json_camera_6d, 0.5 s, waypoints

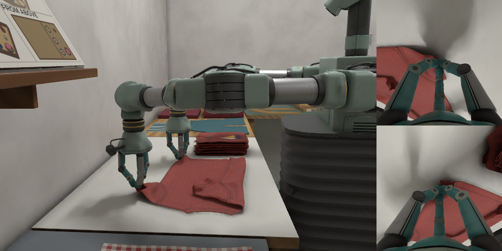R -35 111 1197, 2 98 20, 96 4 -28, 0, tips 0 -3 148, 5 5 147, -6 4 148. L -146 159 910, 2 98 20, -100 1 4, 2, tips 0 8 148, 8 -5 147, -8 -4 147. Base. Camera 368, -2 -98 -20
{"right": {"position": [-0.035, 0.111, 1.197], "rotation": [0.285, -0.196, 0.938, 0.958, 0.037, -0.283], "gripper": 0.000, "thumb": [0.000, -0.003, 0.148], "index": [0.005, 0.005, 0.147], "middle": [-0.006, 0.004, 0.148]}, "left": {"position": [-0.146, 0.159, 0.910], "rotation": [-0.041, 0.196, -0.980, -0.999, 0.013, 0.045], "gripper": 0.002, "thumb": [0.000, 0.008, 0.148], "index": [0.008, -0.005, 0.147], "middle": [-0.008, -0.004, 0.147]}, "base": [0.000, 0.000, 0.000]}

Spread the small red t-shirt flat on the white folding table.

{"right": {"position": [-0.025, 0.098, 1.193], "rotation": [0.284, -0.196, 0.938, 0.958, 0.036, -0.283], "gripper": 0.035, "thumb": [0.000, 0.023, 0.131], "index": [-0.023, -0.014, 0.123], "middle": [0.023, -0.014, 0.122]}, "left": {"position": [-0.128, 0.137, 0.903], "rotation": [-0.041, 0.197, -0.980, -0.999, 0.016, 0.045], "gripper": 0.027, "thumb": [0.000, -0.017, 0.132], "index": [-0.021, 0.012, 0.124], "middle": [0.021, 0.012, 0.124]}, "base": [0.000, 0.000, 0.000]}
